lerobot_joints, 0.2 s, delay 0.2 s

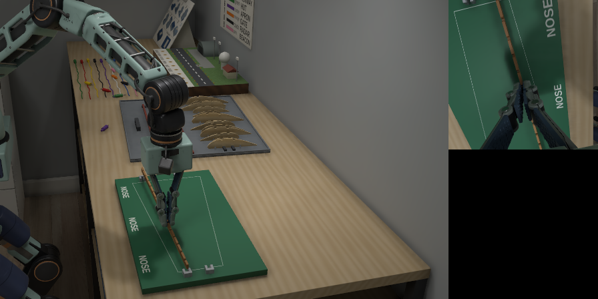R joints 35 48 -23 70 20 67 28, 443 -444 906, 1 4 -100, -100 -6 -1, 3. Torso joints 305. Base. Camera 250 -1455 1537, 27 87 -42, 96 -28 3
{"j1.pos": 35.1, "j2.pos": 47.7, "j3.pos": -22.6, "j4.pos": 69.8, "j5.pos": 19.5, "j6.pos": 67.5, "j7.pos": 27.8, "grip.pos": 2, "t1.pos": 305.0, "forward.pos": 0.0, "left.pos": 0.0, "turn_left.pos": 0.0}

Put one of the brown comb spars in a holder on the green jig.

{"j1.pos": 35.5, "j2.pos": 48.7, "j3.pos": -22.3, "j4.pos": 69.6, "j5.pos": 19.8, "j6.pos": 66.7, "j7.pos": 27.5, "grip.pos": 0, "t1.pos": 305.0, "forward.pos": 0.0, "left.pos": -0.3, "turn_left.pos": 0.0}
